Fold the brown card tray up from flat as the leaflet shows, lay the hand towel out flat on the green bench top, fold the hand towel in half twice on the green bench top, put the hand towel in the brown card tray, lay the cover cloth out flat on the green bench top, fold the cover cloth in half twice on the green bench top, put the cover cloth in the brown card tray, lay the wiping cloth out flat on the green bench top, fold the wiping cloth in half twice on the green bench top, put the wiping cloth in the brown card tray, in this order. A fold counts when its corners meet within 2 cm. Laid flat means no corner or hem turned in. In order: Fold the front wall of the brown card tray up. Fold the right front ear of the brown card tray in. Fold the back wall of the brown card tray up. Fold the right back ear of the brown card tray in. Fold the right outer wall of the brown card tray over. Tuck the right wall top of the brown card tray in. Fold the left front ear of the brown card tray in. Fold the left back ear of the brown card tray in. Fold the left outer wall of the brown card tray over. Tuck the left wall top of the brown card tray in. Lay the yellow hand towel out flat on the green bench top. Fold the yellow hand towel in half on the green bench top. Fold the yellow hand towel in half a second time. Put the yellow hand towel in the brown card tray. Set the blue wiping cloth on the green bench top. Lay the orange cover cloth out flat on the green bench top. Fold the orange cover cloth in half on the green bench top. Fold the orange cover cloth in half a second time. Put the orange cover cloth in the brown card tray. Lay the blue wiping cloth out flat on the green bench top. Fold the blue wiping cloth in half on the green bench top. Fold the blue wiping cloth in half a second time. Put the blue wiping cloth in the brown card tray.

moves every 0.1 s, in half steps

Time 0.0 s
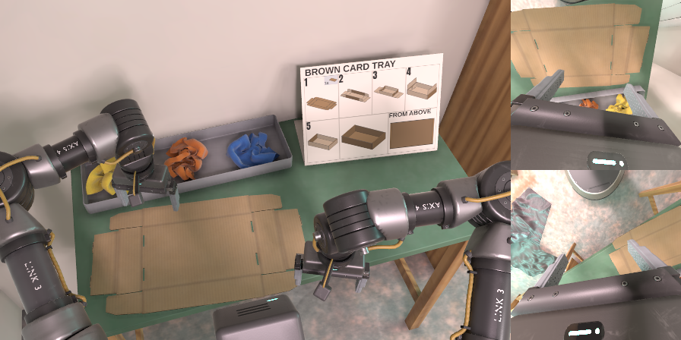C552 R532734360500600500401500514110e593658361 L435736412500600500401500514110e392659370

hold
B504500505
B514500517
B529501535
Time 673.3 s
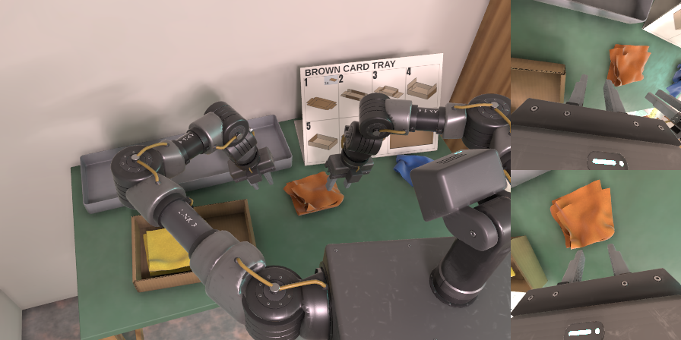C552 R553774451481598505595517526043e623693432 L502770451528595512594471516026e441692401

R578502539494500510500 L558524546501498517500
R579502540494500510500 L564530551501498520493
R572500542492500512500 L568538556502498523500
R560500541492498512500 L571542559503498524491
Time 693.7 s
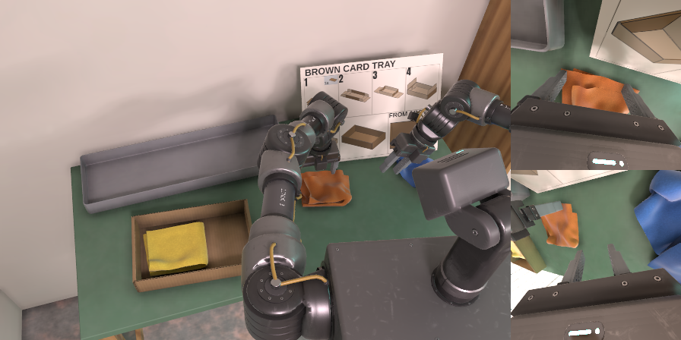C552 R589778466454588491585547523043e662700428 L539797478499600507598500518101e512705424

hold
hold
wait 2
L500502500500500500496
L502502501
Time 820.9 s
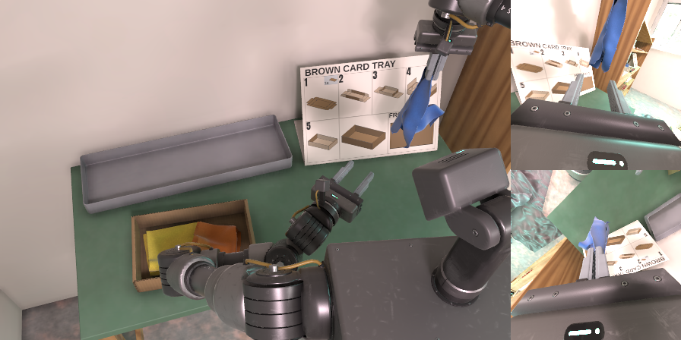C552 R593684459500600500401500514002e625619402 L559730432564496577577500436044e454753378

hold
hold
hold
hold
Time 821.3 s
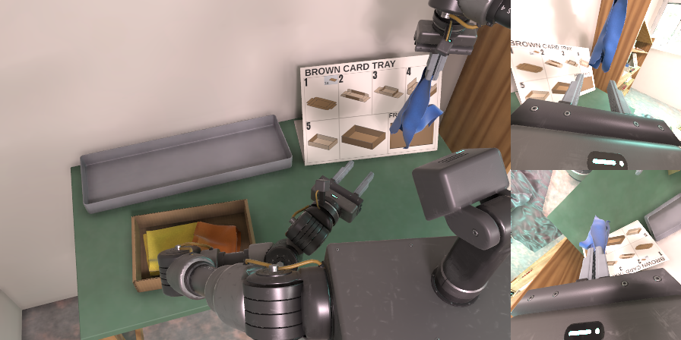C552 R593684459500600500401500514002e625619402 L559730432564496577577500436044e454753378

hold
hold
hold
hold
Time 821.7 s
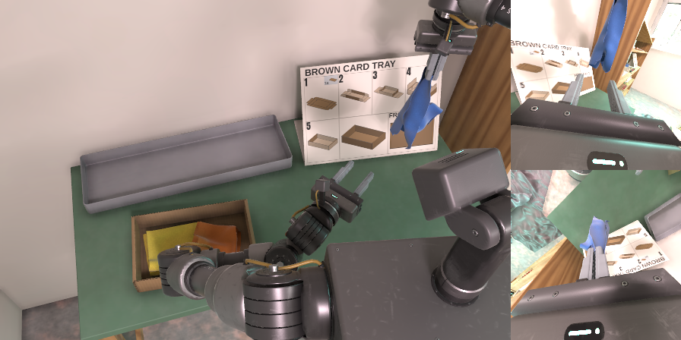C552 R593684459500600500401500514002e625619402 L559730432564496577577500436044e454753378

hold
hold
L512498505499498502503
L524496513497496503496
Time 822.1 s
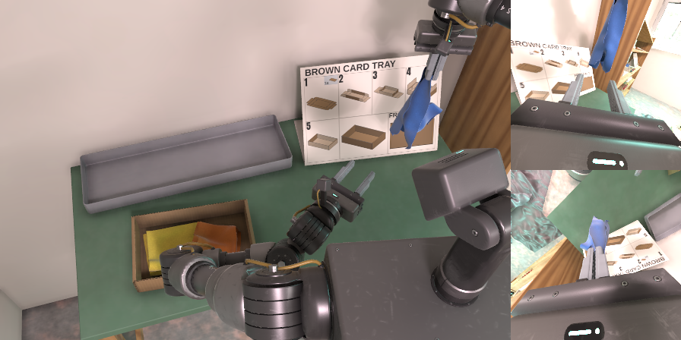C552 R593684459500600500401500514002e625619402 L560730432563497577578500437044e455753379

R500500500 L535496520497494503500
R502500501500502500500 L541498525497492503492
L548498534497490503500
L550494543496490502496e585518534
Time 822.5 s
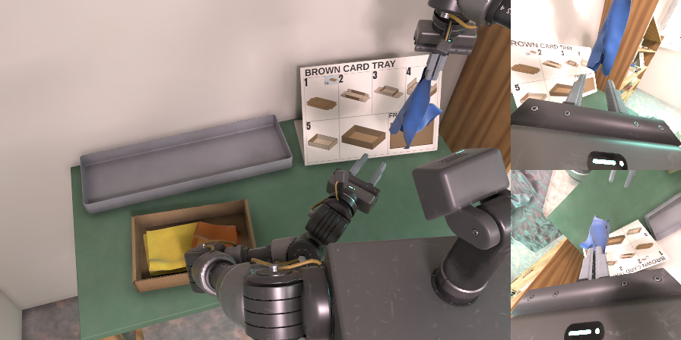C552 R593684459500600500401500514002e625619402 L569729438559499581581500441033e468759383

L549494548496490502500
L545494549497490503497
L537498546497492503500
L528500541
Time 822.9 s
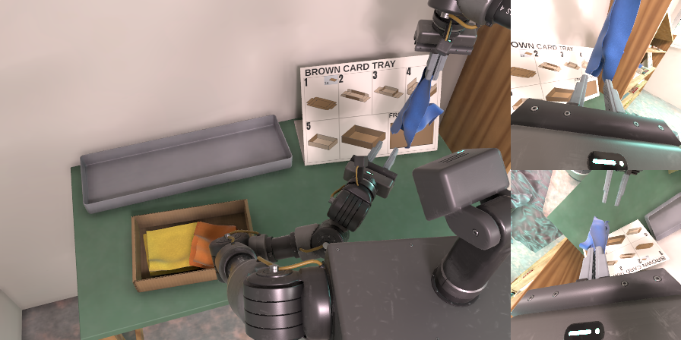C552 R594684459500600500401500514002e625619402 L577728448554502584584500446030e482759390

L519500536497496500500
L513500527e512482523
L508498515
L503500505499500502503
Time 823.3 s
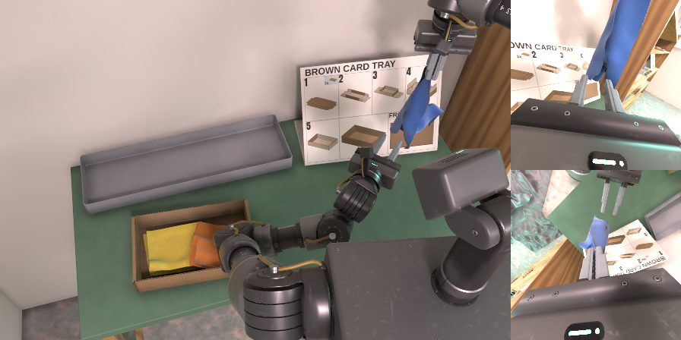C552 R593684459500600500401500514002e625619402 L580728453553503585585500447030e485756394

hold
L498498499500500500496
hold
hold
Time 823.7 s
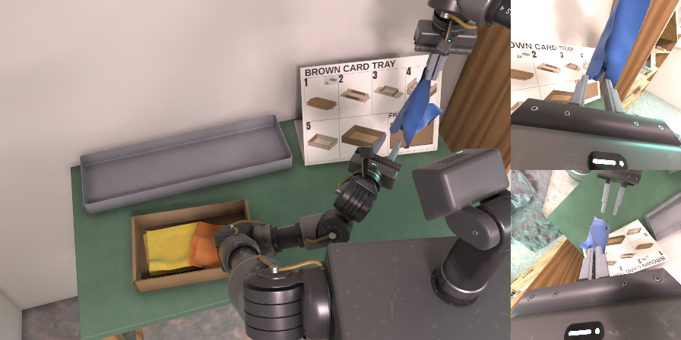C552 R593684459500600500401500514002e625619402 L580728453552503585585500447029e484756394

hold
hold
hold
L505502504
L508504509500500500503
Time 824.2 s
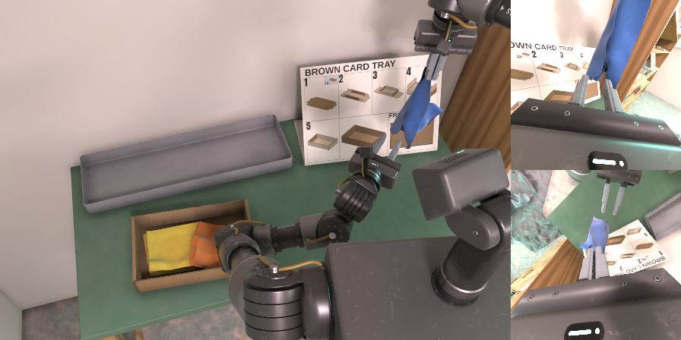C552 R593684459500600500401500514002e625619402 L580728453552503585585500447028e485756394

L513504519
L516504524
L516504527500500500496
L515504526
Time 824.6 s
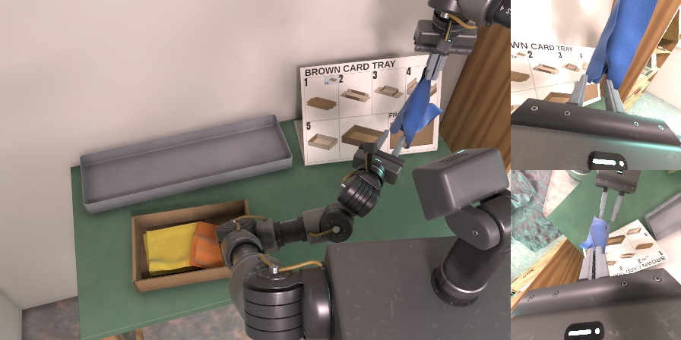C552 R593684459500600500401500514002e625619402 L583729458552503585585500448030e486754397

L513502522
L510502516500500500486
L505502507
L503500500500500500497
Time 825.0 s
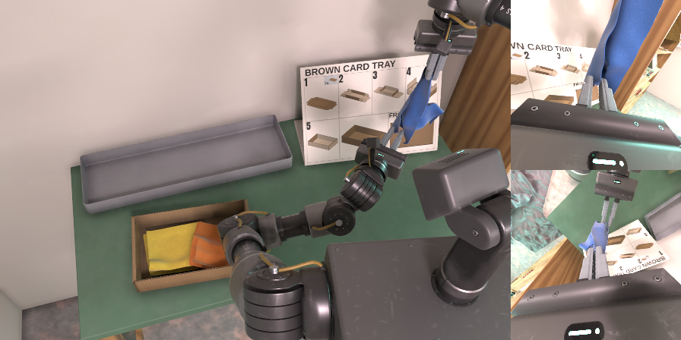C552 R593684459500600500401500514002e625619402 L585730461552503585585500448013e487752398

L503500497
hold
hold
L500500500500500500495
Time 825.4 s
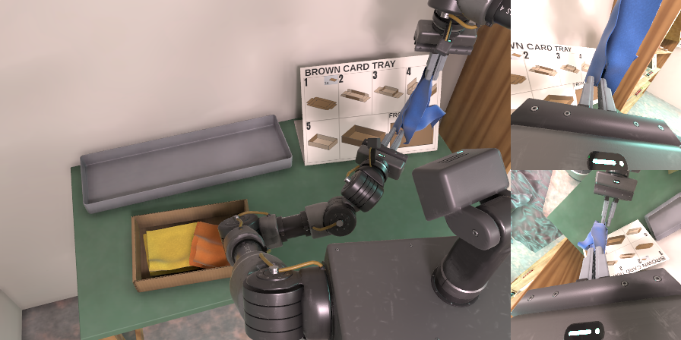C552 R593684459500600500401500514002e625619402 L585730461552503585585500448010e488753398

L500500500500500500495
hold
hold
hold
hold
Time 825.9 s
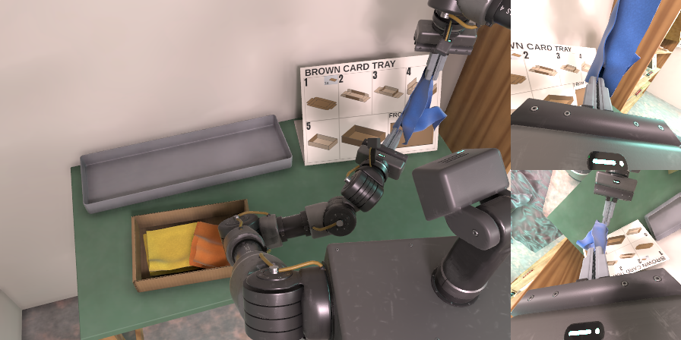C552 R593684459500600500401500514002e625619402 L585730461552503585585500448002e488753398

hold
hold
hold
hold
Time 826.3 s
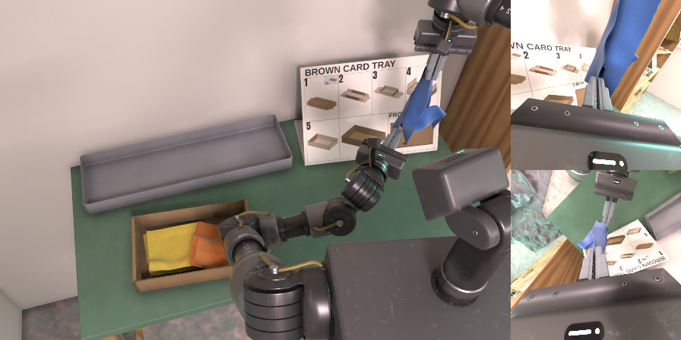C552 R593684459500600500401500514002e625619402 L585730461552503585585500448002e488753398

hold
hold
hold
hold
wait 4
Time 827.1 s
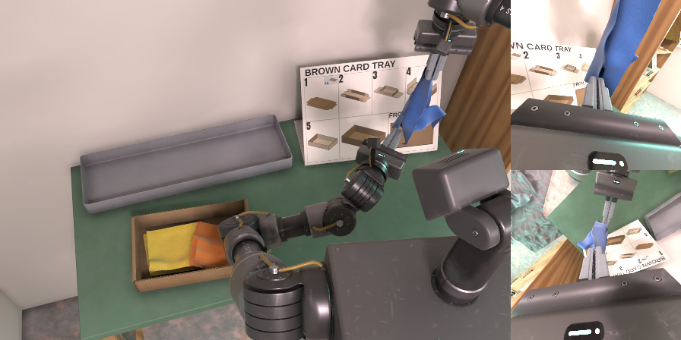C552 R593684459500600500401500514002e625619402 L585730461552503585585500448002e488753398

hold
hold
hold
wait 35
R503502497500494500500 L497498497499504502500
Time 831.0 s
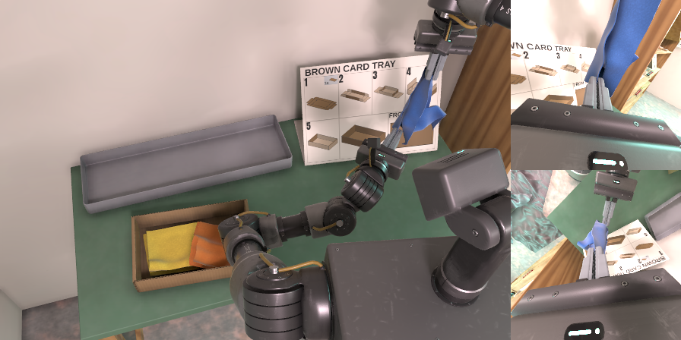C552 R593684459500600500401500514002e625619402 L585730461552503585585500448002e488753398

R505504497500490500500 L493498496497506503500
R505506497502486501500 L487498497495506503500
R507506498500486503500 L487498497495506503500
R508506497499484502500 L488498495495508503500
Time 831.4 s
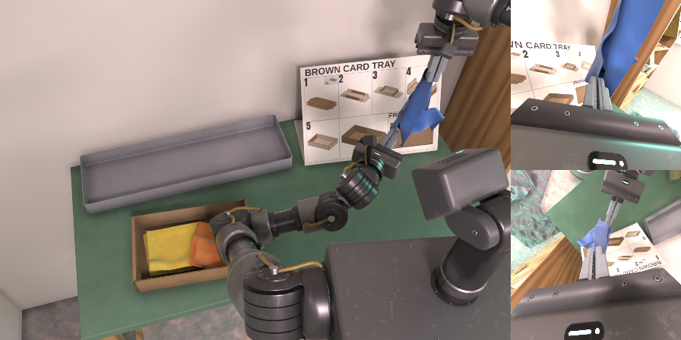C552 R594685459499600500400499506002e628619402 L583730460556507583583500444002e482749400

R508506497499484502500 L488498495493510505500
R507508498500482500500 L487496494493510505500
R507508498502480501500 L485496493493510505500
R508510497500478503500 L487498491492510506500
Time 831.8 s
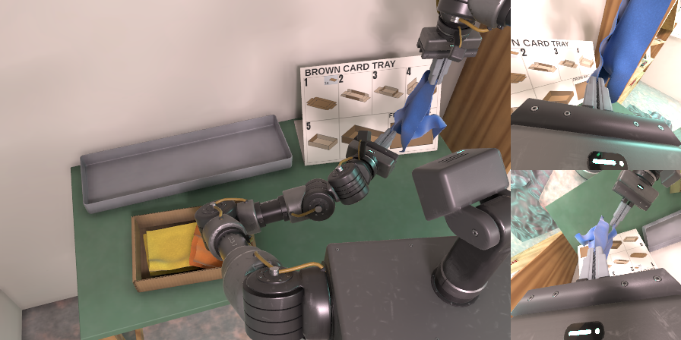C552 R596687458499600500400499493002e631619402 L581729459560512579579500439002e474743402

R510510495500478503500 L487496491493512508500
R511512496500476503500 L487494491492514509500
R513512498500472503500 L484496491491514508500
R513514498500470503500 L481496491489514509500
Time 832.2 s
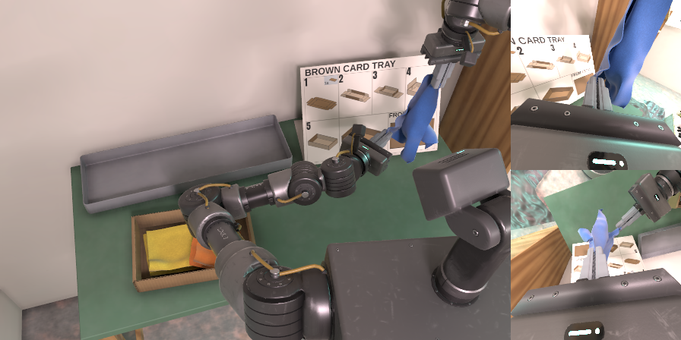C552 R598689458497600500403497476002e636619403 L578728457566519573574500433002e466732406

R514514496502470501500 L482496490488516511500
R513514498502468501500 L482494487488516514500
R514516499500466503500 L485494484487516515500
R514518499500464503500 L485494481486518517500
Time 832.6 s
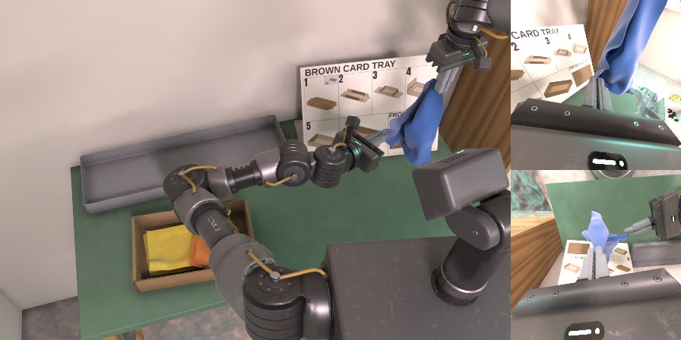C552 R600692457496600499409496458002e640619403 L574727455571528565568500426002e460718409

R515520498500462503500 L483492483486518517500
R514520496502462504500e529512509 L483492483486518517500
R513522498502462504500e531518513 L483492483487518518500
R510522498503460503500 L486492483489518519500
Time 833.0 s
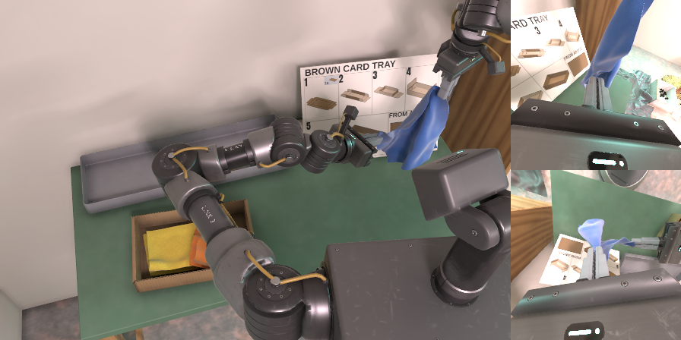C552 R603696457493600499426494433002e646622404 L570726451574544551557500418002e456703411

R510526498503460503500 L487492481489518519500
R510524495502460504500 L487490481489516519500
R510524495502462504500e523514510 L486490483489516519500
R508522497503462503500e524518513 L489490482489516519500
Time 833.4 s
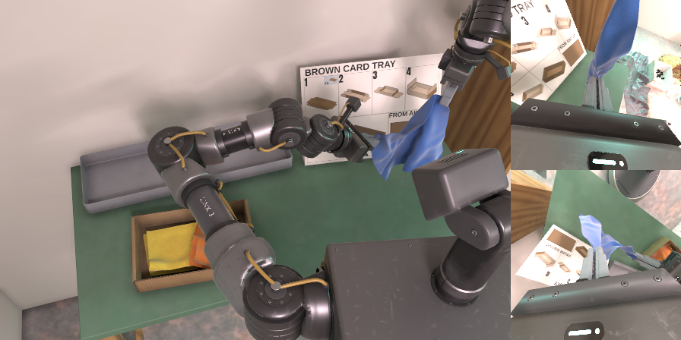C552 R605701456492600498445494417002e650624405 L568724448573555540548501412002e457692412

R508524497503462503500 L490490484490514521500
R507524495502464504500 L490488484490512521500
R505524494502464504500 L492488485491512519500
R507522492503466503500 L495490485493512518500
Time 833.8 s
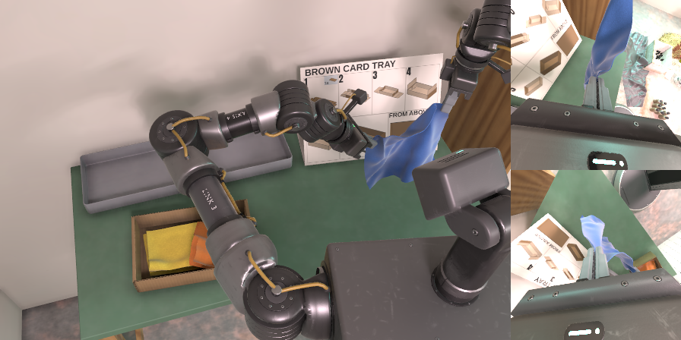C552 R607706456490599497468494405002e654626407 L566722445568568529540500408002e459682414

R504522493503468503500 L495492488496510517500
R504522493503470503500e521518510 L496492489494508516500
R504520495503472503500 L497492492494506516500
R505516494503474503500 L497494492495506515500
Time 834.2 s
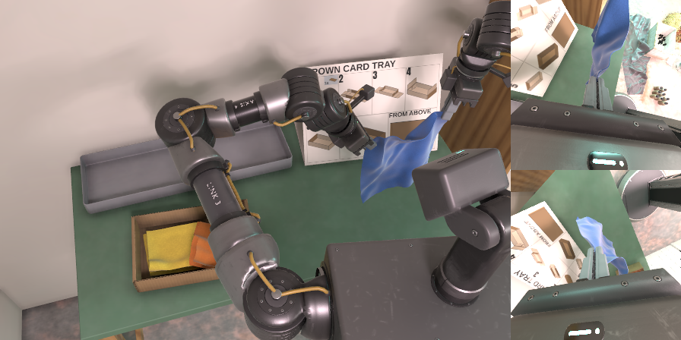C552 R608711454489599497493496400002e658629408 L565720442560577521533500406002e464675415

R505516494503476503500 L498494490495506515500
R502514494502478501500 L497492492495506512500
R502512494502480501500 L495492493495504512500
R501512496502482501500 L497494495496504510500
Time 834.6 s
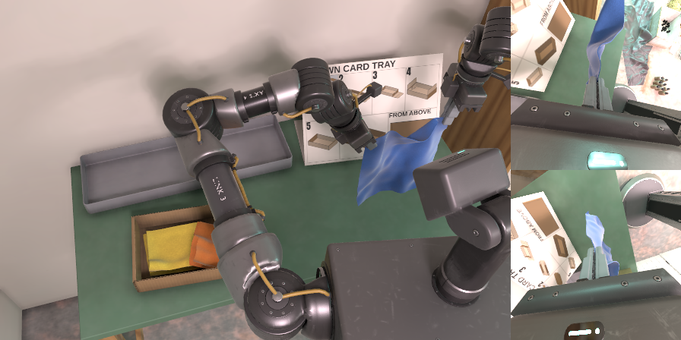C552 R608714453488599497507497400002e659630409 L564719441555582517529500404002e468669416

R503512497503484503500 L498496496496504510500
R503512497502484501500 L501496496498504509500
R502510494500484503500 L501494496499502510500
R502510494500486503500 L500494494498502509500
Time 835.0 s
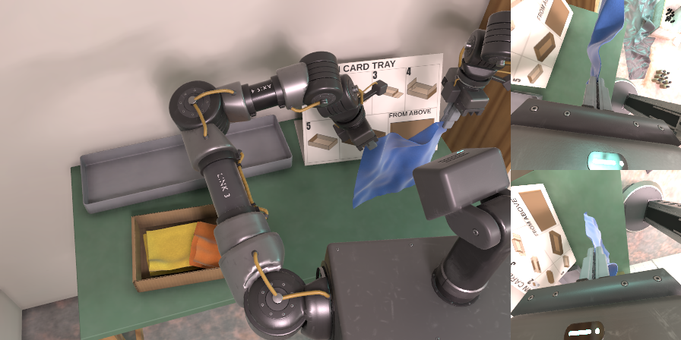C552 R609716453487599496520499402002e661631409 L564718440549586514527500404002e471666417

R501508496502488501500 L498496496498502509500
R501506498502492501500e507510504
hold
hold
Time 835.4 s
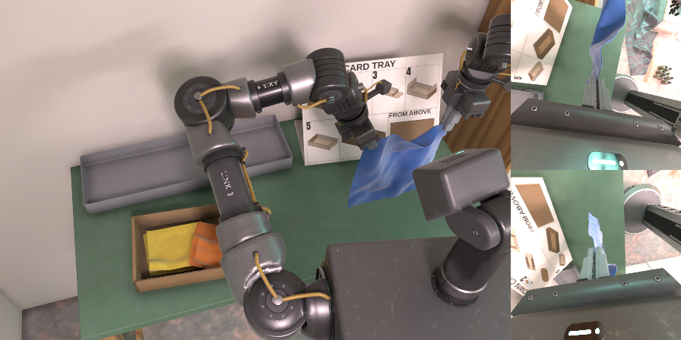C552 R609718452486599496526500403002e662633409 L564718439545588513526500403002e474664417

hold
hold
hold
hold
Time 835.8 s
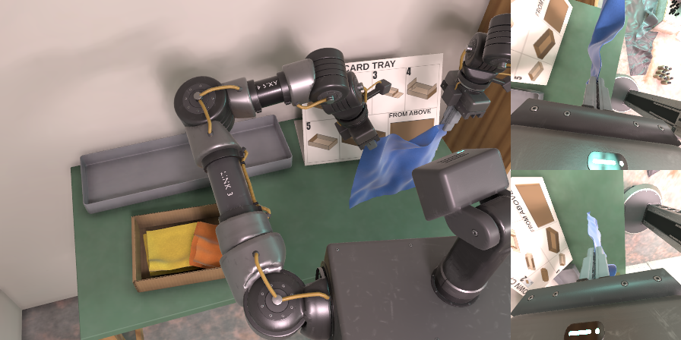C552 R609718452486599496525500403002e662633409 L564718439545588513526500404002e474663417

hold
hold
hold
hold
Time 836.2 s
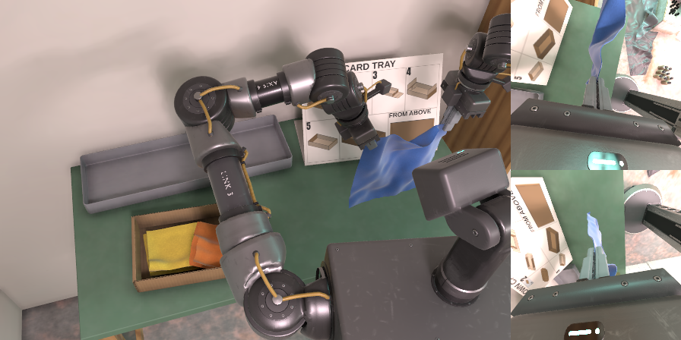C552 R609718452486599496525500403002e662633409 L564718439545588513526500404002e474664417

hold
hold
hold
R498500509501500498500 L496502510
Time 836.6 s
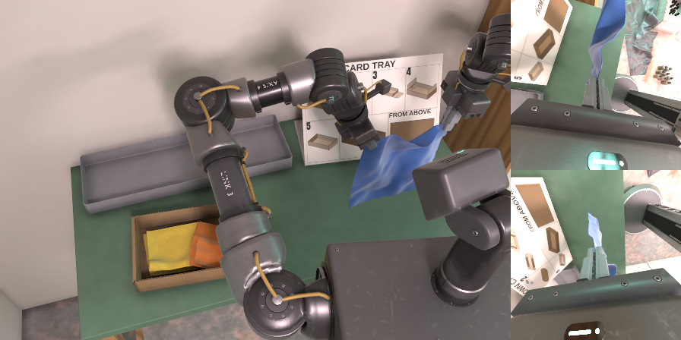C552 R609718452486599496525500403002e662633409 L564718439545588513526500404002e474664417

R496502517 L493504518500500503500
R492504525501498496500 L490506523499500504500
R492506525 L490504526499500504500
R492506527501500496500 L492504527499500504500e508486499
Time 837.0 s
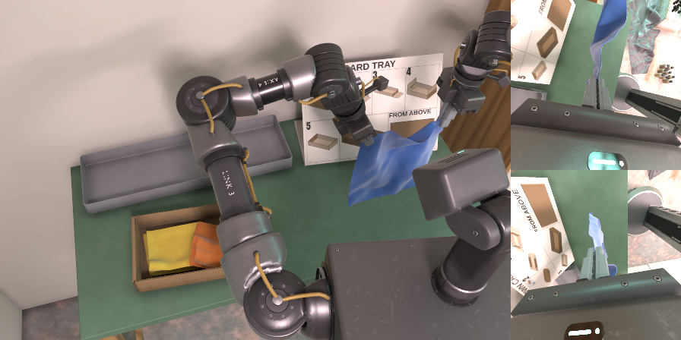C552 R608718456488599497526500403002e658633412 L562719444543589512526500404002e474663417

R495506527e478514516 L492506527499500504500
R493508526503500497500 L492506527499500504500e511476496
R495508527e480520517 L491510529500500506500
R493510529501500496500 L491510529500500506500
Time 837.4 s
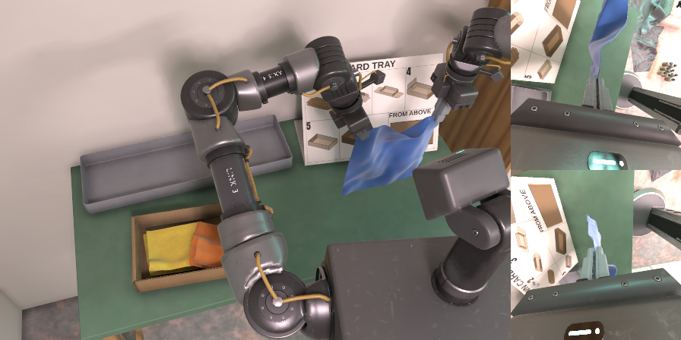C552 R607720462490599498526500403002e653636415 L561720450540591511526500404002e477660417

R492514530 L489514531499500504500
R490514533 L488514535499500504500
R490516536501500498500 L487518534498500506500
R491516537503500497500e466528524 L487520536499500507500
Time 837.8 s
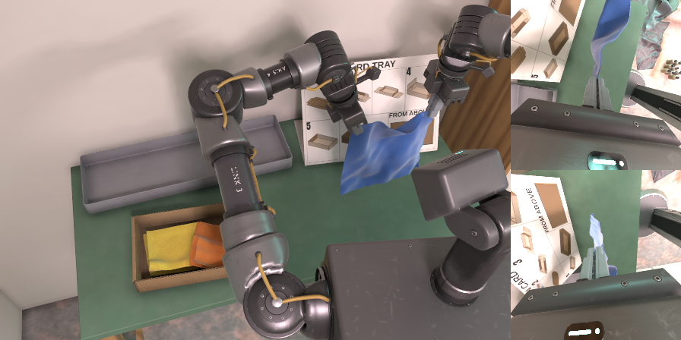C552 R605723469492600498525500403002e646640418 L558723456537592510526500403002e480660418

R493518539 L486520538499500507500
R489522540 L489520540499500507500
R489526543 L487522542499500507500
R485532548e451544523 L486528546500500506500
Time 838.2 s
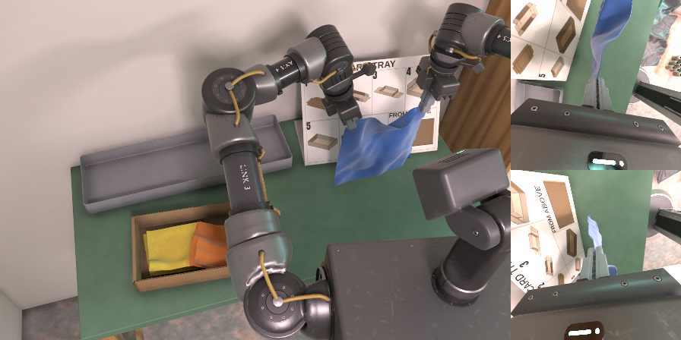C552 R603727477493600498526500403002e639646423 L556727464533594509526500403002e485661419

R487536552503500500500 L482536551502498507500
R488542548504500501500 L484542549502498507500
R490544542506500500500 L487544542503500508500
R496546523507500501500 L494544522503500508500
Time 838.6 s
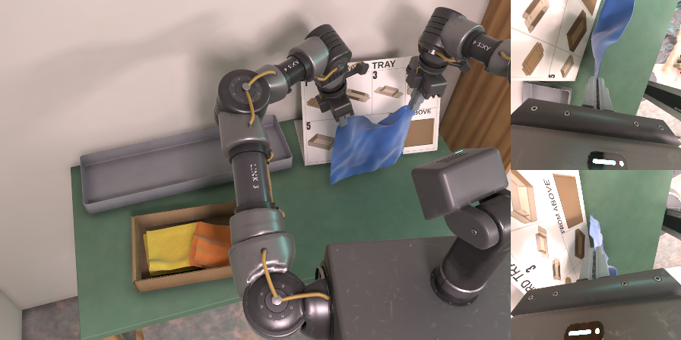C552 R601734486492600499526501403002e630656427 L553734473529595510527502404002e491664422

R502546501507500501500 L500544500506498508500
R511546475509500502500 L505544473508498507500
R515544455510500504500 L511542451509498508500
R516544442510500504500 L514544441509498508500
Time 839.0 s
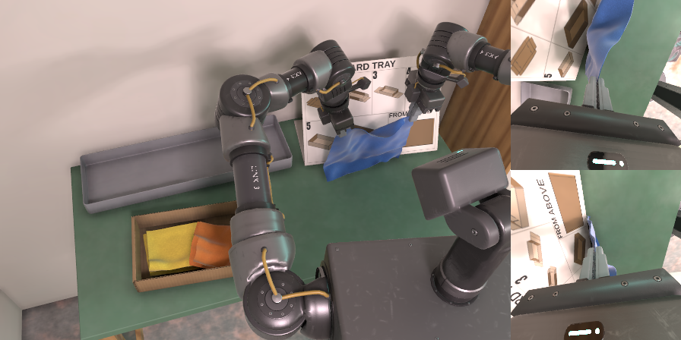C552 R602745483492599506525508404002e640659428 L553745470523596514527508404002e490669422

R514544441510500504500 L516546439508498507500
R515548444506500502500 L515548444506500505500
R514544451506500502500 L511546454505500504500
R509530468 L507532471
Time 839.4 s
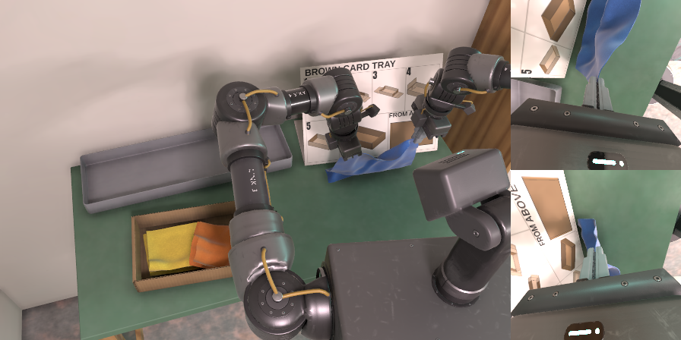C552 R605754472490599511525514404002e655662427 L556754459519596519527514405002e488674423

hold
hold
hold
hold
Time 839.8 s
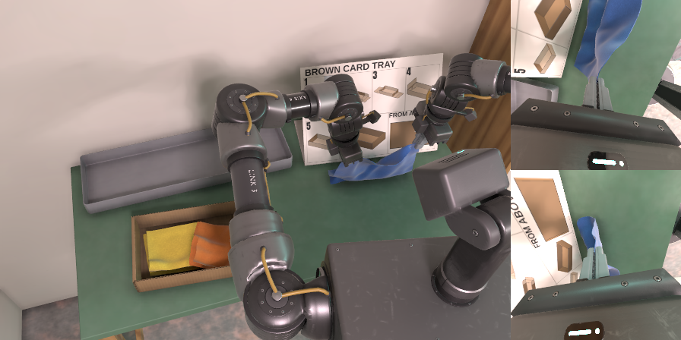C552 R605756471490599512525514404002e657663426 L556756458519596520528514405002e488675423

R506520481502500501500 L506518481503500503500
R509540463504500501500 L512538462505500504500
R512550450506500502500 L514550451505500504500
R512546452506500502500 L514548454505500504500
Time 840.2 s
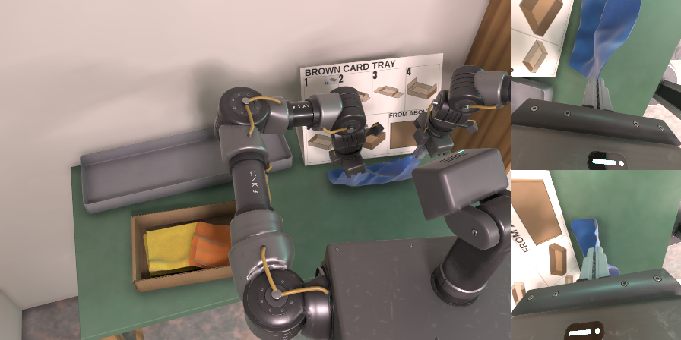C552 R606762465489598514525517405002e661666426 L558762452517596522527517405002e490678424

R512548452504500501500 L512550452505500504500
R509548453504500501500 L512548455505498504500
R508546454504500501500 L512546455505498504500e530522505
R511546457504500501500 L512546455505500504500
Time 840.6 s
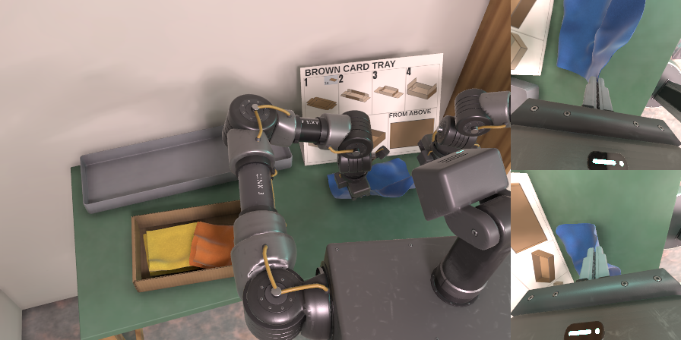C552 R609771455488598518524520405002e667672426 L561771443514596525528521406002e494684425

R513544458504500501500 L511542457505500504500
R513542458504500501500e518526497 L510538458
R511536460504500501500 L509536460503500503500
R510532461504500501500 L509536460505500504500
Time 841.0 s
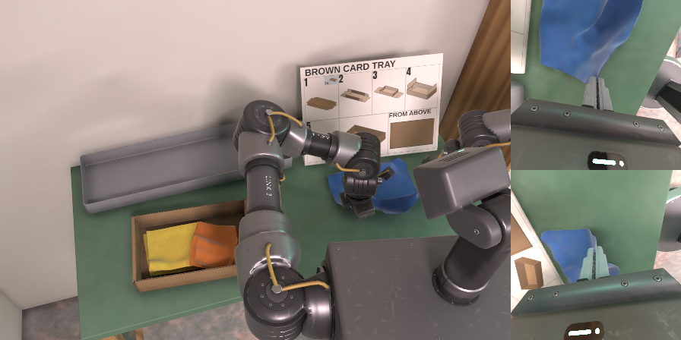C552 R611780447487597520524523406002e670678425 L563780435512595527527523407002e500689425

R512530462504500501500 L509534460503500505500
R512528465504500501500 L510528464503498505500
R510526467504500501500 L509526465
R508524467 L509524468503500503500e540506497
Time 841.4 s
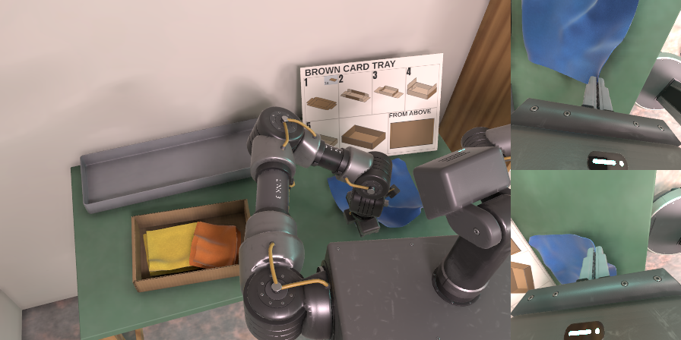C552 R613786440487596523524526406002e673683424 L565786427509595530527526408002e507694425

R508522470504500501500e521536491 L506522468503500503500e547490498
R508520473 L507518471503500503500
R510520474 L508518470502500504500
R505516476504500501500 L510516474
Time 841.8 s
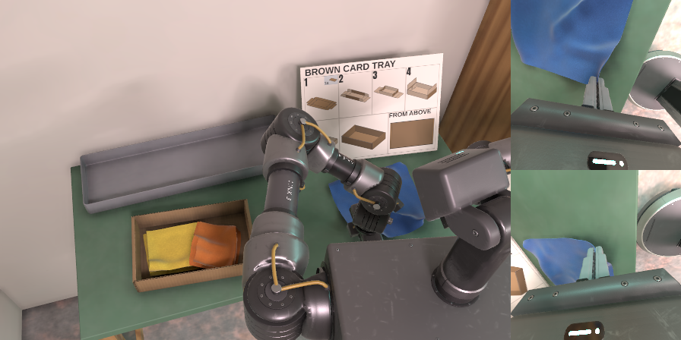C552 R615790434486596525524528407002e676689423 L566790421507595531527529408002e516694425

R504516474 L505516476502498501500
R504514474 L504516477503498500500
R506512478502500501500 L507514477
R507512477 L510512477502500501500
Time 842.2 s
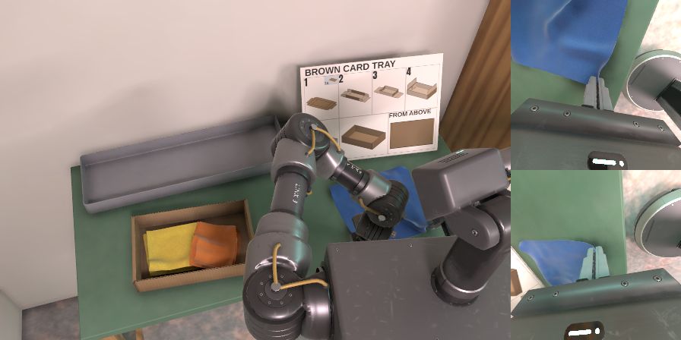C552 R616793429486595527523530407002e678693422 L567793416506594533527530409002e521697424

R507512477502500501500 L510510477502500501500
R506508481503500500500 L507510480
R502506489 L502506489
R500502494
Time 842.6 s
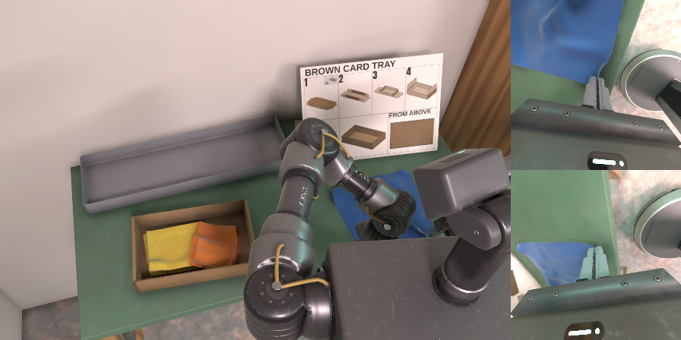C552 R617795426485595528523531408002e679696421 L569795412505594534527531409002e525699423

hold
hold
hold
hold
R502500501 L498500499
